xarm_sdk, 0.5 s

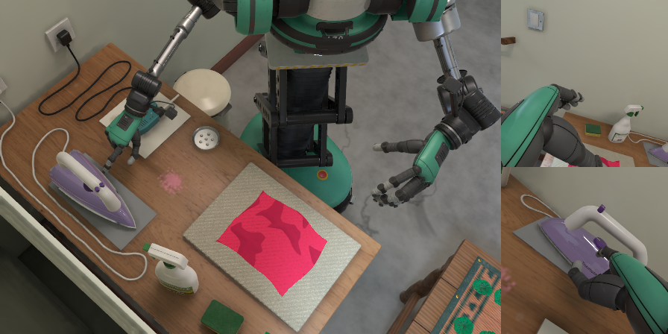R 230 -558 57, 16 -13 -98, 75 -63 21, 0, tips 50 73 99, 15 132 106, 6 40 64, -9 38 58, -21 38 54. L 501 9 435, -11 -80 -59, -95 26 -18, 96, tips 15 12 123, 21 -106 124, 4 -106 125, -13 -107 122, -28 -104 102. Camera 881 -320 1260, -44 8 -90, 9 99 5
right.set_servo_cartesian([230.0, -558.2, 57.2, 168.1, -0.2, 50.0])
right.set_gripper_position(0)
right.move_thumb(49.7, 72.9, 98.6)
right.move_index(15.3, 132.5, 106.3)
right.move_middle(5.5, 40.1, 63.8)
right.move_ring(-9.4, 37.8, 58.4)
right.move_little(-21.1, 37.8, 54.3)
left.set_servo_cartesian([501.5, 8.5, 434.5, -163.2, -51.6, -118.6])
left.set_gripper_position(850)
left.move_thumb(15.0, 12.0, 123.1)
left.move_index(21.1, -105.6, 124.2)
left.move_middle(4.0, -106.2, 125.3)
left.move_ring(-12.6, -106.9, 121.5)
left.move_little(-28.1, -104.4, 102.2)

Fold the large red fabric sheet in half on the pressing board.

right.set_servo_cartesian([218.7, -540.8, 77.8, 168.7, -0.6, 49.5])
right.set_gripper_position(31)
right.move_thumb(49.4, 72.9, 98.1)
right.move_index(26.1, 143.4, 97.1)
right.move_middle(5.5, 40.1, 63.7)
right.move_ring(-9.5, 37.7, 58.4)
right.move_little(-20.7, 37.1, 54.9)
left.set_servo_cartesian([502.2, 9.7, 433.9, -163.2, -51.7, -118.6])
